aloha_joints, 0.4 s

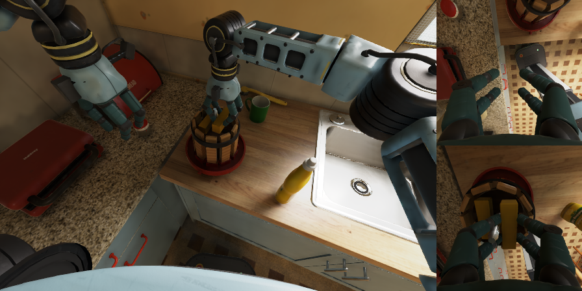R joints 102 1 -97 63 -74 90 -8, 505 43 1120, -3 0 -100, -34 -94 1, 19, tips 19 -18 130, 19 18 130, -19 18 130, -19 -18 130. L joints 127 66 -96 125 -62 104 -49, 346 232 1230, 0 0 -100, -35 -94 0, 31, tips 19 24 131, 19 -23 130, -19 -23 131, -19 23 131. Torso joints 796. Base. Head 7 53. Camera 127 11 1487, 59 7 -80, 12 -99 0
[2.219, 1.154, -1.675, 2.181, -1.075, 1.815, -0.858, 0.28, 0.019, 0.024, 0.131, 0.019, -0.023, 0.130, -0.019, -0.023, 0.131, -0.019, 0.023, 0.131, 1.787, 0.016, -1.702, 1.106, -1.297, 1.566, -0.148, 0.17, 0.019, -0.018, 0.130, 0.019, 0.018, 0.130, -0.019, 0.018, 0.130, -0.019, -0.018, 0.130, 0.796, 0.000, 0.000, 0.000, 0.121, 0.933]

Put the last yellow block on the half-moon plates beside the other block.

[2.219, 1.154, -1.675, 2.181, -1.075, 1.815, -0.858, 0.28, 0.019, 0.023, 0.131, 0.019, -0.023, 0.130, -0.019, -0.022, 0.131, -0.019, 0.023, 0.131, 1.767, 0.018, -1.714, 1.116, -1.311, 1.544, -0.143, 0.04, 0.019, 0.002, 0.122, 0.018, -0.017, 0.109, -0.020, -0.016, 0.110, -0.020, 0.016, 0.110, 0.796, 0.000, 0.000, 0.000, 0.121, 0.932]
